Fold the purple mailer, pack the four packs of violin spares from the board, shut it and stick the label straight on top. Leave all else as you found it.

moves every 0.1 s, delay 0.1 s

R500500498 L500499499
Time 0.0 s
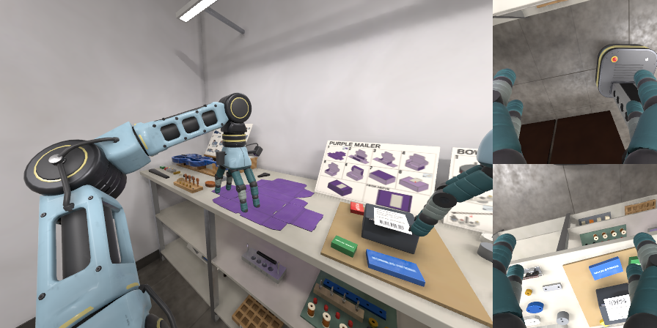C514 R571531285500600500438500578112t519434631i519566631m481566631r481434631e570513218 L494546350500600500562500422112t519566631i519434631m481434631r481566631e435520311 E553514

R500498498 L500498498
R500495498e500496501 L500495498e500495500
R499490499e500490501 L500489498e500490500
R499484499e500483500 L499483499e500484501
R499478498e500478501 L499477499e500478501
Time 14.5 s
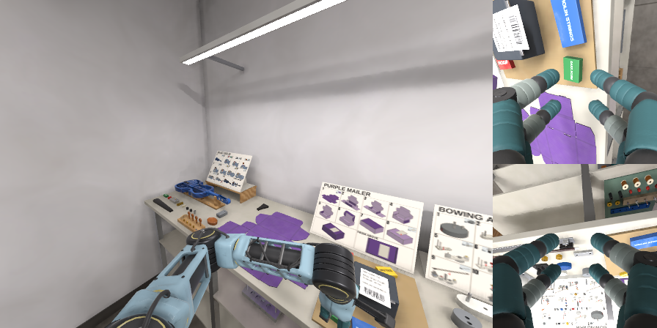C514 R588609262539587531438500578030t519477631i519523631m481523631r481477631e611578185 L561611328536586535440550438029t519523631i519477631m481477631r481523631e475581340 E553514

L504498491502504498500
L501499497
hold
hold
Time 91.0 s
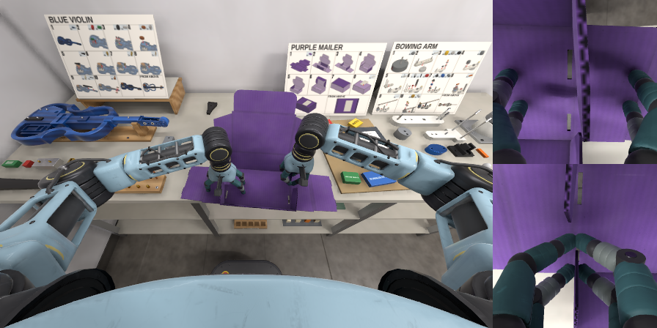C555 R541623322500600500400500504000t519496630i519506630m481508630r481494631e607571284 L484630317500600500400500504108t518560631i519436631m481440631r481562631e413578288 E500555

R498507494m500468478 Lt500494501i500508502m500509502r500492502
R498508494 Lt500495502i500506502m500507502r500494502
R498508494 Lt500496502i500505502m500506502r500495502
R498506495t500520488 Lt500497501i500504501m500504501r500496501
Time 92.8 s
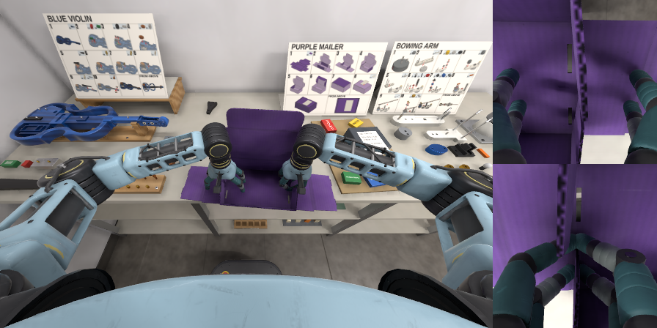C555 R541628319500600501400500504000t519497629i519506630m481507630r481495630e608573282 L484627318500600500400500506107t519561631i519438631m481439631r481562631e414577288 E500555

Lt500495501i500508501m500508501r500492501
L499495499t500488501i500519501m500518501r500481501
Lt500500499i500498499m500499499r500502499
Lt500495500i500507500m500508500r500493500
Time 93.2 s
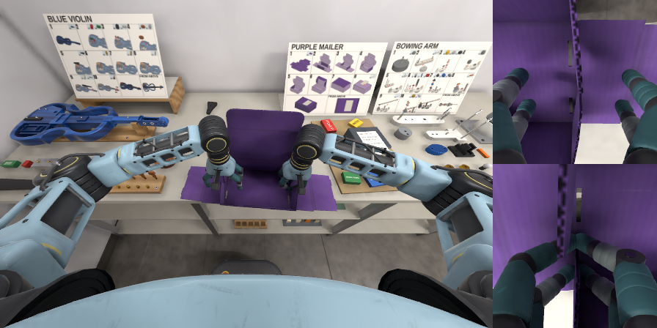C555 R541628319500600501400500504000t519497629i519506630m481507630r481495630e608573282 L484622318501600500400501507087t519552633i519449634m481451633r481551634e413575289 E500555

Lt500499498i500497497m500498497r500503497
Lt500492499i500504498m500505498r500497498
Lt500492499i500504498m500506498r500496498
Lt500489500i500508499m500510500r500492499
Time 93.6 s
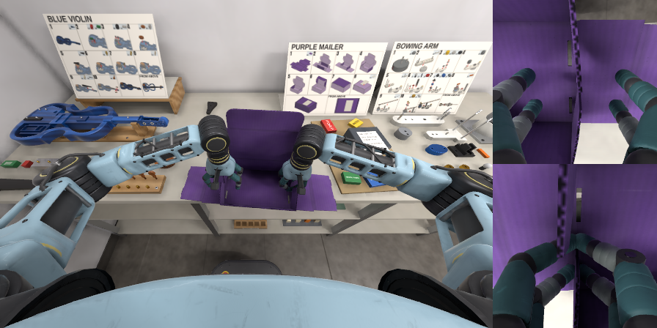C555 R541628319500600501400500504000t519497629i519506630m481507630r481495630e608573282 L483622318501600500400501507077t519546632i519453632m481456632r481547632e413575289 E500555

Lt500489500i500510499m500511500r500490499
Lt500488500i500511500m500512500r500489500
Lt500488500i500512500m500512500r500488500
Lt500488500i500512500m500512500r500488500
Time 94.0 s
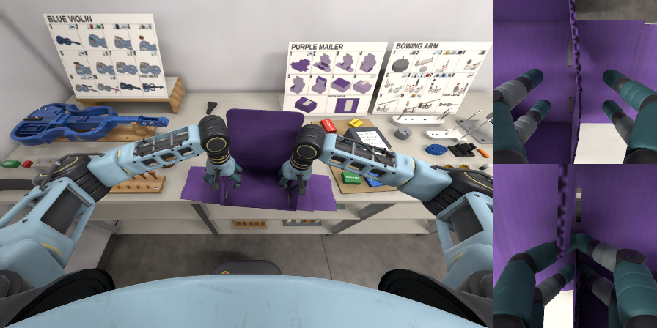C555 R541628319500600501400500504000t519497629i519506630m481507630r481495630e608573282 L483622318500600500400500507055t519533631i519463631m481467631r481538631e413575289 E500555

Lt500487500i500512500m500513500r500488500
Lt500488500i500512500m500513500r500487500
Lt500494500i500513500m500506500r500487500
Lt500497499i500509499m500504499r500494499
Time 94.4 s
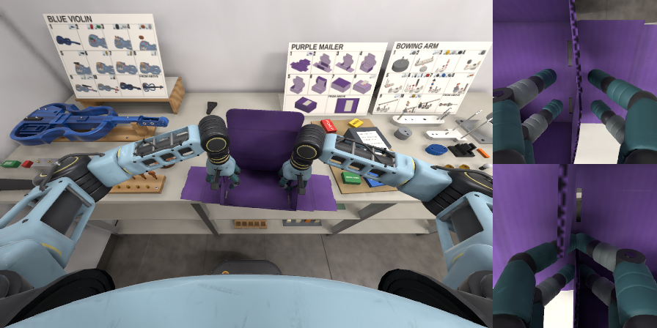C555 R541628319500600501400500504000t519497629i519506630m481507630r481495630e608573282 L483622318500600500400500507030t519520631i519474631m481479632r481526631e413575289 E500555

Lt500489496i500515495m500516494r500485495
Lt500498500i500504500m500502500r500496500
Lt500495498i500508497m500508497r500491497
Lt500490495i500517492m500516492r500482492
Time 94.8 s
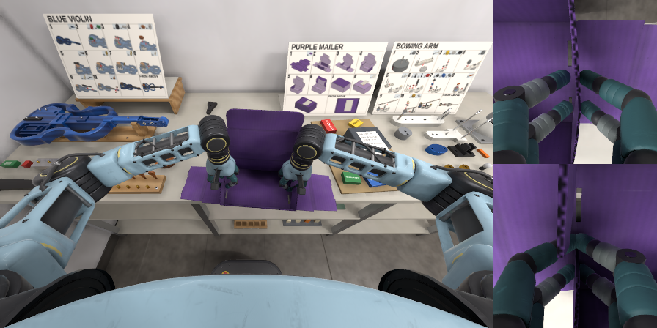C555 R541628319500600501400500504000t519497629i519506630m481507630r481495630e608573282 L483622318500600500400500507007t519511630i519488629m481490629r481513630e413575289 E500555

Lt500480489i500529482m500529482r500470482
Lt500481490i500527483m500527482r500472482
Lt500483491i500525484
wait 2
R499501499499498500500 L499499496500498500500
R498501500499497500500 L499499493500497500500
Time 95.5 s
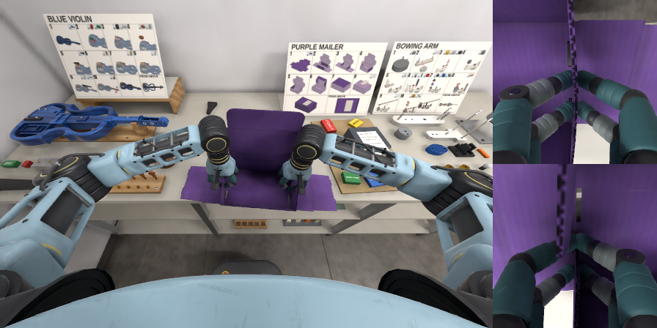C555 R541628319500600501400500504000t519497629i519506630m481507630r481495630e608573282 L483622318500600500400500507000t519507628i519494628m481495628r481507628e413575289 E500555

R498501500499496500500 L498499491500496500500
R497501501499495500500 L498500491500495500500
R497501501499495500500 L497500491500495500500
R497501501500495500500t500519488i500469478m500469479r500531477 L497500491500495500500
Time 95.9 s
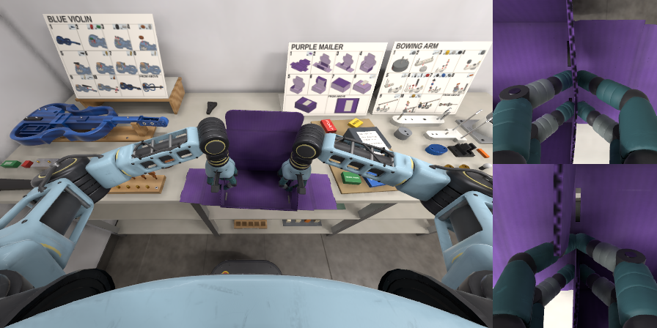C555 R540628319500600501400500500000t519497629i519506630m481507630r481495630e608573283 L483622316500600500400500503000t519507628i519494628m481494628r481507628e412576288 E500555

R498501500500496500500t500511493i500479486m500479487r500521486
Rt500493500i500501497m500500497r500499497
Rt500480502i500517501m500516501r500482501
Ri500519502m500519501r500479501
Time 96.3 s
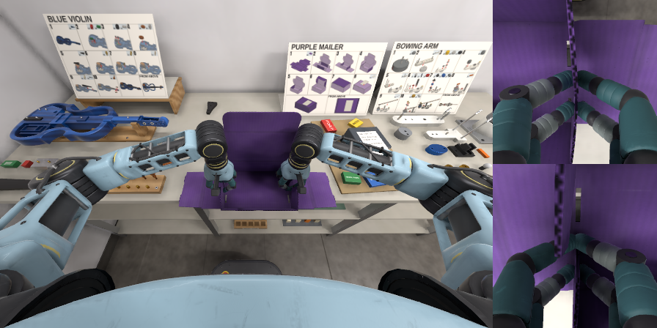C555 R540628319500600501400500496000t519495629i519506629m481508630r481494630e607573283 L483622314500600500400500499000t519507628i519494628m481494628r481507628e411576287 E500555

Rt500485501i500517502m500518502r500479501
Rm500509501r500490501
Rm500502500r500498500
R500498499t500499500i500502500r500501500 L500500499
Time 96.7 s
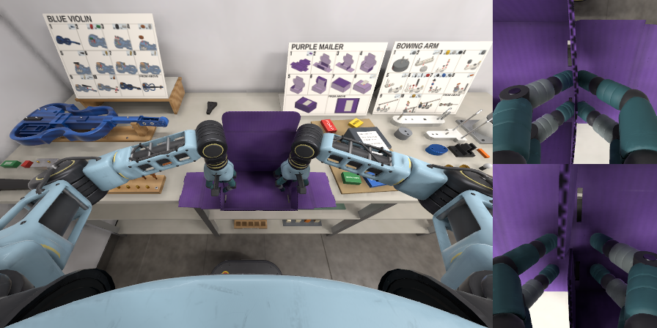C555 R540628319500600500400500495032t519476631i519524631m481526631r481474631e607573283 L483622313500600500400500498000t519507628i519494628m481494628r481507628e411576287 E500555

R501489500500501500500 L500503499
R501478501t500499500i500501500m500501500 L500506500
R502470502500502500500m500501500 L499509500
R502466502 L499512500500499500500
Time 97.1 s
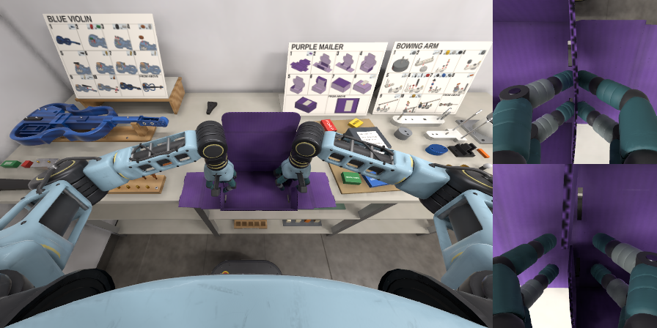C555 R540626319500600500400500496034t519475631i519525631m481525631r481474631e607572283 L483623314500600500400500499000t519507628i519494628m481495628r481507628e411576287 E500555

R502465502 L499514501
R502463501 L499517501
R502461501 L499519501
R503462500499500501500 L499522501
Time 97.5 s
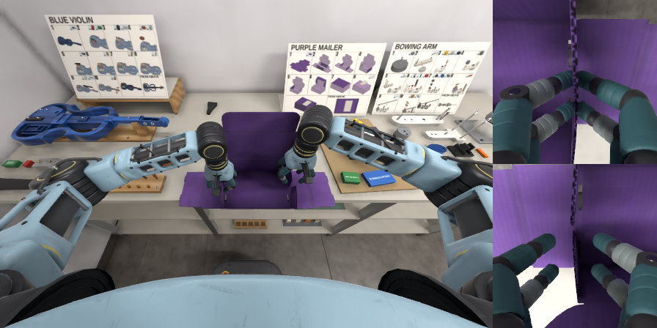C555 R540615321500600501400500497035t519474631i519526631m481526631r481474631e608568286 L483624315501600502400501498000t518507628i519494628m481495627r481507628e411577288 E500555

R513471496499500508500 L498524501
R525484490499500517500i500499500m500499500r500501500 L498524500499500501500
R539498481499500527500t500503500i500494499m500494499r500506499 L499520497503500501500
R548507474499500533500t500499500i500499500m500500501r500501500 L500516494509500500500
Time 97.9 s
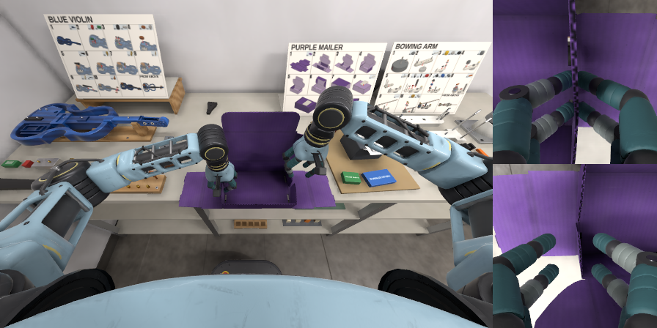C555 R544604319492600500400492497036t519474631i519526631m481526631r481474631e613565281 L483626315501600502400501498000t518507628i519494627m481495627r481507627e411578287 E500555

R551514469500500535500t500503500i500495499m500495499r500505499 L499516494513500500500
R549519466500500535500t500500501i500502500m500502500r500498500 L499516494513500500500
R543525460501501532500m500501500 L499515494509500500500
R538532455501501528500r500497501e505452438
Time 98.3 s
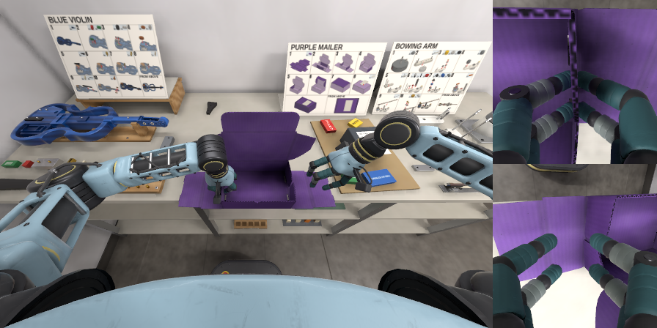C555 R556607311461592498408461497031t519475631i519522631m481523631r481478630e629555252 L482627316500599514400500498000t518507628i519495627m481495626r481507627e409578286 E500555

R534536452501502525500t500499500
R531537452500502522500
R522527464500502516500
hold
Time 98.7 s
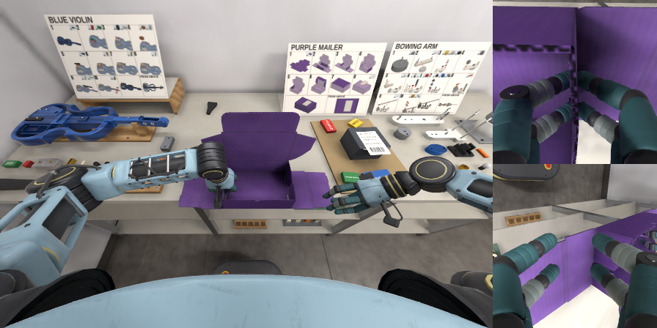C555 R570619295431572498428431498033t519475631i519524631m481525631r481475631e631541234 L483628315500598521400500498000t518507628i519494628m481495626r481507627e409579285 E500555

R504505492
hold
hold
hold
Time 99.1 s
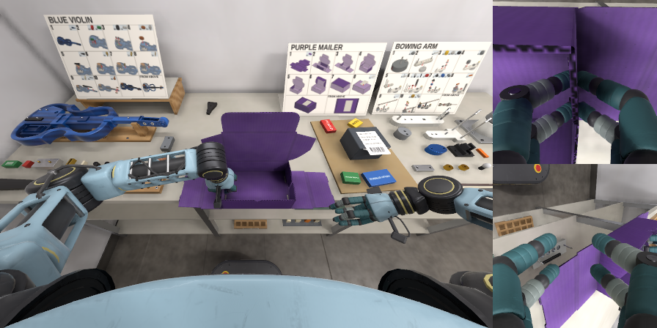C555 R573622290425567499433425499034t519475631i519524631m481525631r481475631e630540232 L483628315500598521400500498000t518507628i519494628m481495626r481507627e408579285 E500555

Lt501486493i500521488m500521489r500478488
Lt501489495i500518490m500518491r500481491
L499513495t501490496i500515492m500515493r500483493
L499513495498501500500t500491496i500514493m500514494r500485494
L499512495502501500500t500492497i500513494m500513495r500486494
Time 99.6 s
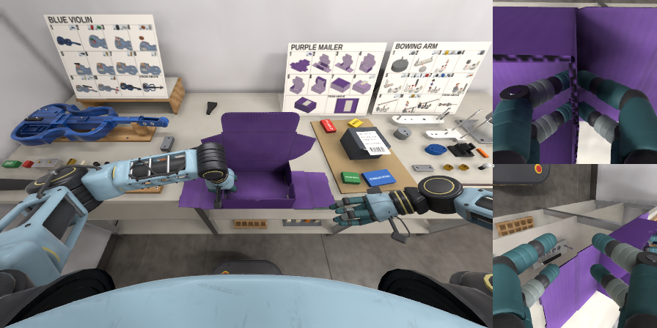C555 R573622290426567498433426499034t519475631i519524631m481525631r481475631e630540232 L483628315500598521400500498000t518507628i519494628m481495627r481508628e409579285 E500555

L498510495506500500500i500512494m500512495r500486494
L498510494509500500500t501493497i500511495m500511496r500487495
L498509494510500500500
Li500510495m500511495
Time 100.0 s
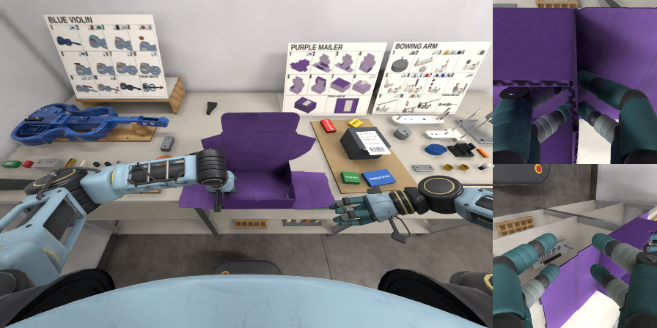C555 R573622290426567498433426499034t519475631i519524631m481525631r481475631e630540232 L482628315500596528400500498000t518507628i519494628m481495628r481508628e408579284 E500555

Lt500494498m500511495r500488495
L499509496
hold
hold
L499510498493500500500
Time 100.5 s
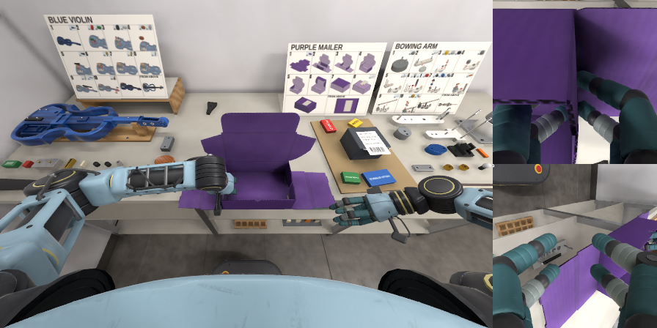C555 R573622290426567498433426499034t519475631i519524631m481525631r481475631e630540232 L482628314500595532400500498000t518507628i519493628m481494628r481508629e407580283 E500555

L499511499486500500500
L499513500480500500500
L499513500479500500500
L499512499484500500500
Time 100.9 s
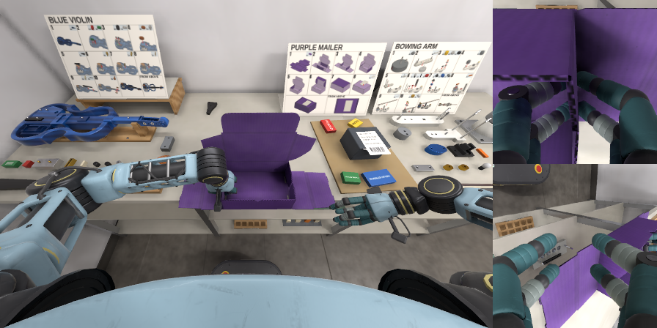C555 R573622290426567498433426499034t519475631i519524631m481525631r481475631e630540232 L483629315500598521400500498000t518507628i519493628m481495628r481508629e409579285 E500555

hold
L499510497499500500500
L499509496506500500500e496500498
L499508496510500500500i500510496m500510495
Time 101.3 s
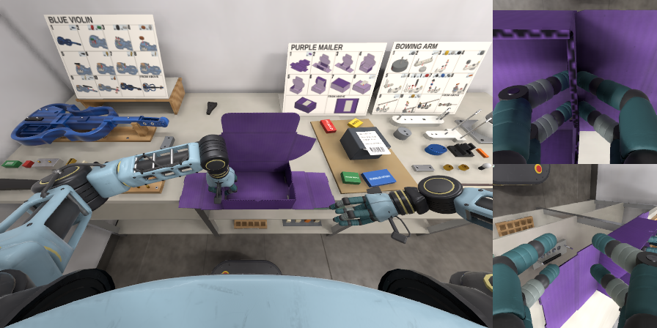C555 R573622290426567498433426499034t519475631i519524631m481525631r481475631e631540232 L483630315500600509400500498000t518507628i519493628m481495628r481508629e410579286 E500555

L499508495510500500500
L499508496508500500500
hold
hold
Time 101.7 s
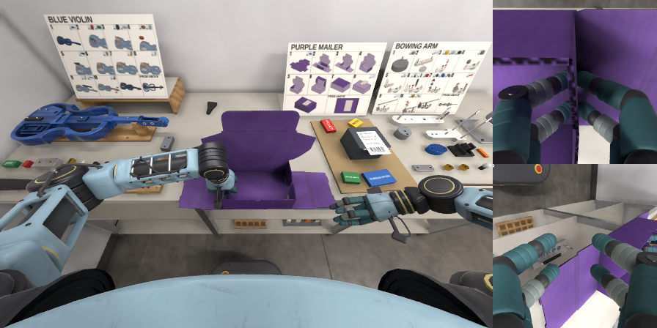C555 R573622290426567498433426499034t519475631i519524631m481525631r481475631e630540232 L483629315499598519400500498000t518507628i519493628m481494628r481509629e409578285 E500555

hold
hold
R498510500 L499508496503500499500t500489495i500518490m500519489r500480488
R498520500 L499508495506499499500t500484492i500525485m500526483r500473483
R498526502 L499508495508499499500i500525484m500526482r500473482
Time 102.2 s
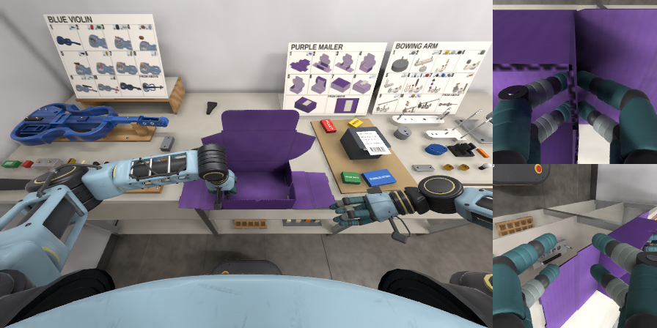C555 R573623290426567498433426499034t519475631i519524631m481525631r481475631e631540232 L483629314499598521400500498000t518507628i519493627m481494628r481508629e409578285 E500555

R498524504 L499507495509499500500i500525484r500473482
R498517509 Lt500484492
R497509513 L499508496
R497503516
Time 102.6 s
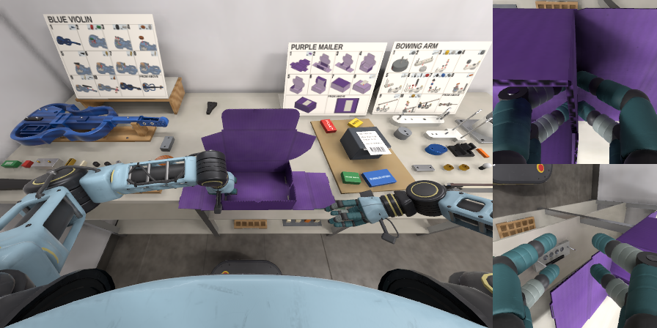C555 R572631291425567498434425499034t519475631i519524631m481525631r481475631e631545236 L483629314500596528400500498000t518506627i519494627m481495628r481508629e408579284 E500555

R498499516
R498492511501500500500
R499485506502500500500
R499480502503500500500
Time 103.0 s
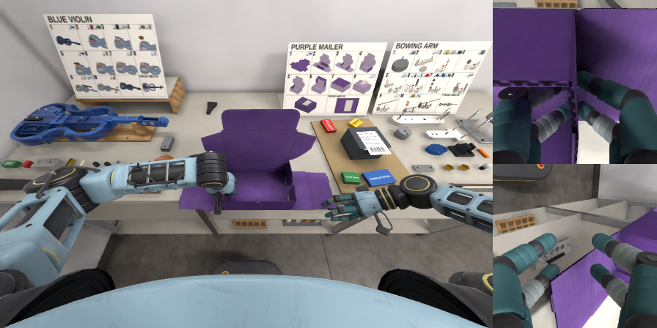C555 R572631296425567498433425498034t519475631i519524631m481525631r481475631e631548239 L483628314499596528400500498000t518506627i519494627m481495628r481508629e408579284 E500555

R499479503504500500500
R498482513504500500500
R498487524505500500500
R498491534
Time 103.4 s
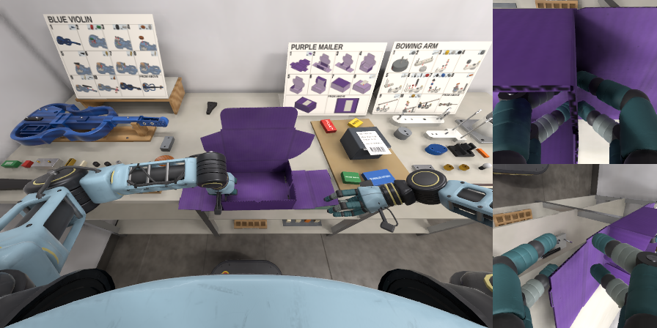C555 R572625298426567501433426496034t519475631i519524631m481525631r481475631e631545237 L483629314499596528400500498000t518506627i519494627m481495628r481508629e408579284 E500555

R498493539
R498492541500500500500r500501499
R497491541499500499500
R494487538497500499500
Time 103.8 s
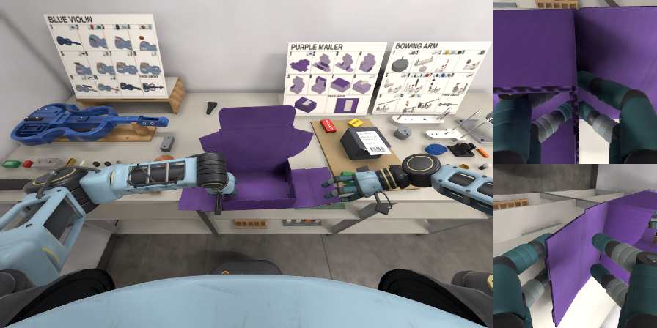C555 R571622310425566502434426493034t519475631i519524631m481525631r481474631e631551243 L483629314500596528400500497000t518506627i519494627m481495628r481508629e408579284 E500555

R492482533496500499500
R486472524496501500500
R480464514497501500500t500499500i500502501m500502500r500499500
R473459506498501500500r500499500
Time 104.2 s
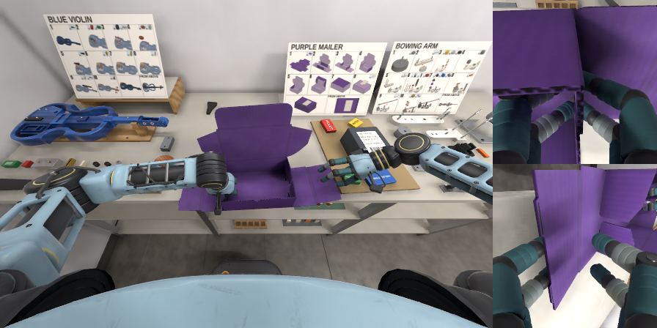C555 R569617321426567499433426497034t519475631i519524631m481525631r481474631e629556252 L483629313500596528400500497000t518507627i519494627m481495628r481508629e408579284 E500555

R467459502499500500500t500497499i500504500m500504500r500497500
R462464500t500497499i500503500
R458467500t500496499i500504500m500504500r500496500
R454473499t500497500i500503500r500497500
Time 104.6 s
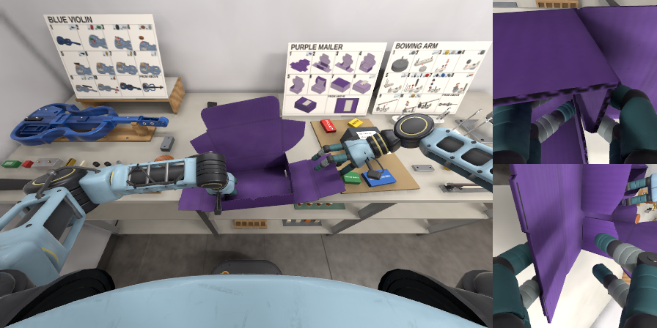C555 R561605323426567498433426498039t519472631i519527631m481527631r481472631e629556254 L483629314500596528400501497000t518507627i519495626m481495628r481508629e408579284 E500555

R451477499t500497500i500503500m500503500r500497500
R448483499r500498500
R448489499i500498500m500499500r500501500e490506526
R452497499t500505500i500492499m500493499r500508499e489508525
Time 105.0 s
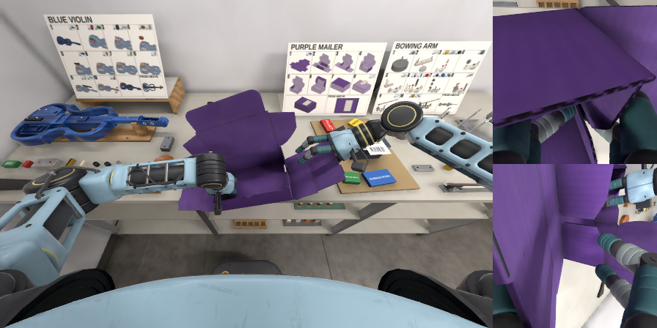C555 R547597323426567498433426498047t519467631i519530631m481530631r481467631e627558260 L483628314500596528400501497000t518508628i519495626m481495628r481508629e407579284 E500555

R459506499500500499500t500511499i500485497m500485497r500516498e489508523
R469516499500500493500t500519497i500477493m500477494r500526494
R478524499500500485500t500512498i500488497m500488497r500516497
R488525499500500474500t500505500i500498500m500498500r500507499
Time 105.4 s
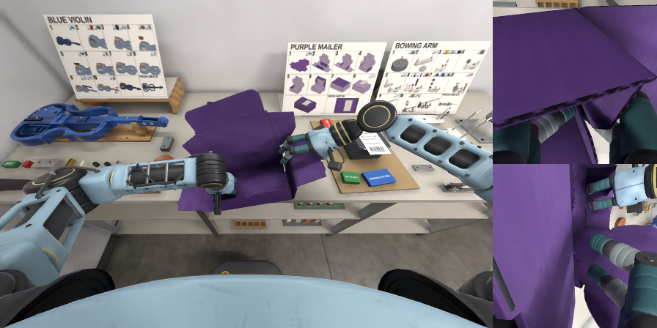C555 R531597322428569498431428498029t519473630i519518629m481519629r481475630e623560268 L483628314499596528400500497000t518508628i519496625m481496627r481509629e407579284 E500555

R492525498500500467500t500504500i500500501m500500501r500505500
R496521499500500466500t500503501i500504502m500503502r500503501
R502516499500501469500t500498501i500511503m500511503r500497502
R509512499500501473500t500483501i500528503m500527503r500481502
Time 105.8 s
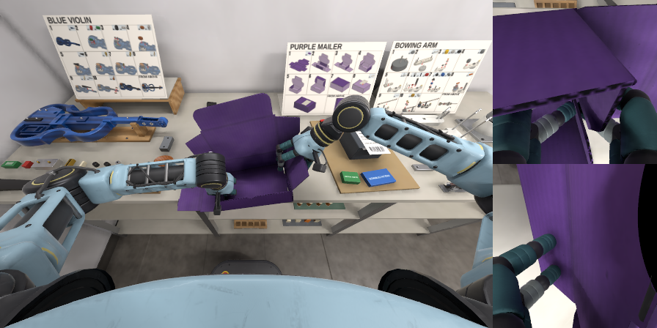C555 R531604322454589499411454497023t518474630i519514628m481515628r481477629e616560277 L482628313499596528400499497000t518508628i519495626m481495627r481508629e407579284 E500555

R515509499500501477500t500482500i500527502m500526502r500479501
R515512499t500484500r500481500
R510516500500500493500t500494499r500492499
R505521499t500499500r500496500
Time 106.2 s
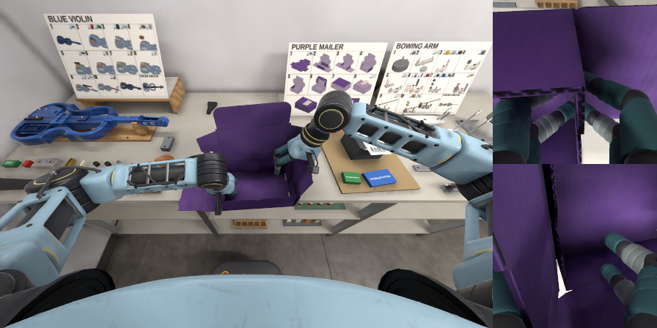C555 R536608322479598500402479498066t518458631i519539631m481539632r481459631e613559283 L483628313499596528400500497000t518507627i519494626m481495628r481508629e408579284 E500555

R501522500500500498500t500501500r500499500
R498522499500500496500e493504506
R496522499500500493500
R497522499500500490500r500501500
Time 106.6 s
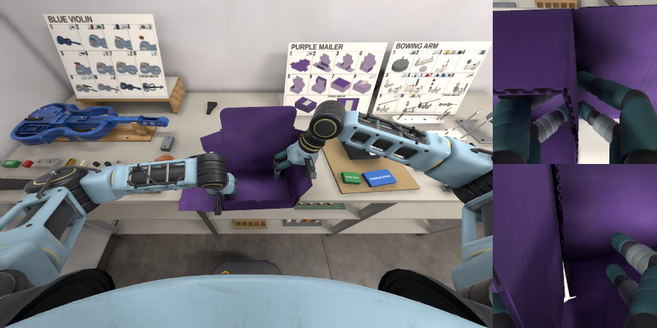C555 R537615322482598500402482498070t518457631i519543631m481542631r481455631e612561283 L483629313499596528400500497000t518507627i519494627m481495628r481508629e408579284 E500555

R500522500500500487500
R504520500500500487500r500502500
R507522500500500489500t500506500i500494500m500495500r500506500
R506522500t500512500i500488500m500489500r500512500
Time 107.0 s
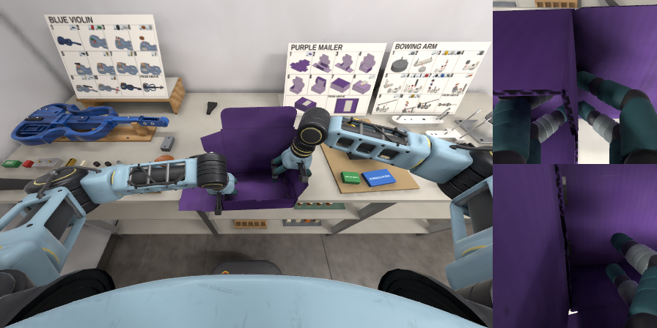C555 R537619323494600501400494498070t518457631i519543631m481543631r481456631e608561288 L483629314499596529400500497000t518507627i519494627m481495628r481508629e408579285 E500555

Rt500512500i500488500m500489500r500512500
R500501502500500500500t500499500i500501500m500501500r500500499 L500501502500500500500
R499501502t500494500r500496500
hold
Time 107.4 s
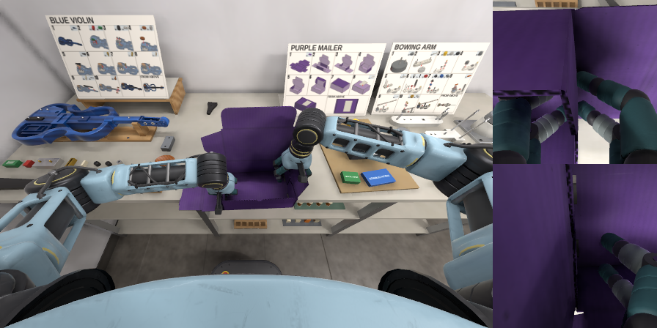C555 R539619324500600502400500498050t518467631i519533631m481534631r481466631e607561289 L483629314499596528400500497000t518507627i519494627m481495628r481508629e408579285 E500555

hold
hold
hold
R497494501497498503500i500499500m500499500 L500504500
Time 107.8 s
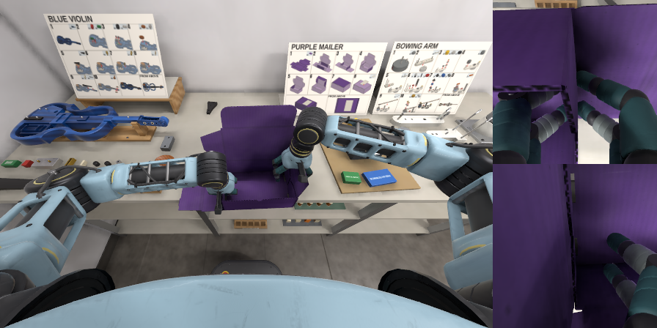C555 R538619323499600503400499498062t518461631i519539631m481540631r481461631e607561288 L483628314499596528400500497000t518506627i519494627m481495628r481508629e408579285 E500555

R494484502496496507500t500501500r500501500 L500506500
R494475502496496513500t500504500i500493500m500494500r500507500 L500508500
R496471501497497518500t500503500i500497500m500497500r500503500 L500510500
R500471501498499524500t500506499i500492499m500492499r500508499
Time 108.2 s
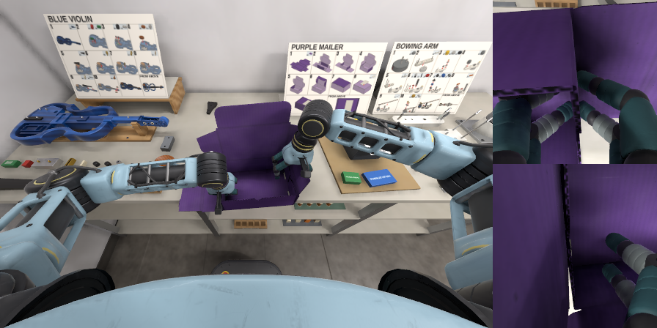C555 R537615324493600500400493495060t518462631i519538631m481538631r481462631e608560287 L483628314499596528400500497000t519506627i519494627m481495628r481508629e408579284 E500555

R504471501498500528500t500503500i500498500m500498500r500502500
R506472501498500532500t500504500i500493499m500493499r500507499
R507473501498500533500t500507499i500488498m500489498r500512498
R507474501498500534500t500508499i500487498m500488498r500513498
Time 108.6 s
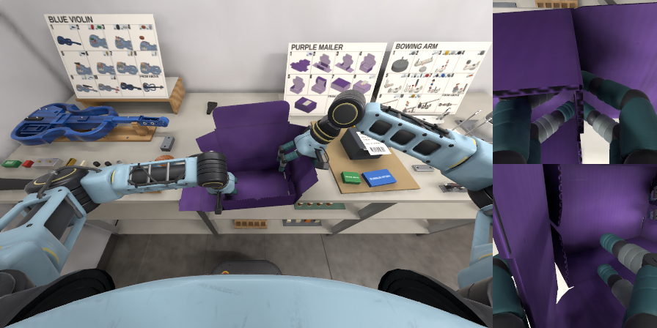C555 R537604324460592496409460494048t518467631i519531631m481532631r481468631e616559279 L483629314499596528400500497000t518507627i519494627m481495628r481508629e408579285 E500555

R505476501499501534500t500507499
R498481501499501528500t500497501i500507501m500506501r500494501e511499479
R490487501499501521500i500510502r500491502
R500504500500500495500r500490502 L499500500500500500500
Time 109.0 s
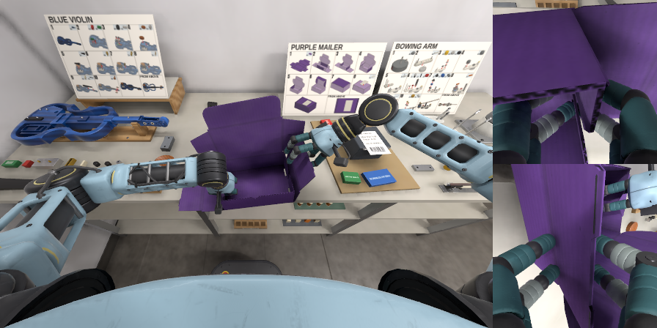C555 R537597324431572495428431496036t518472630i519524630m481525630r481473630e623560269 L483629314499596528400500497000t519507627i519495626m481495628r481508629e408579285 E500555

Rr500494501
Rr500498500
Rr500501499
Rr500502499
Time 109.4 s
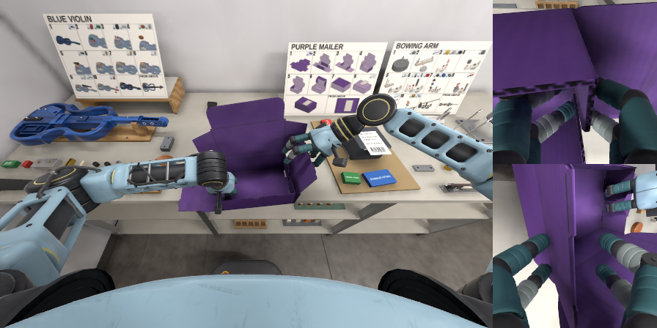C555 R538598324436577495423436496047t518468631i519531631m481531631r481466632e623559268 L483628313499596527400500497000t518507628i519494627m481495628r481508629e408579284 E500555

R495499498500500501500 L500502499
R482496497501500508500r500501500 L499506498
R472497496501500512500i500495500m500495500r500505500 L499509498501500500500
R475505497501500507500
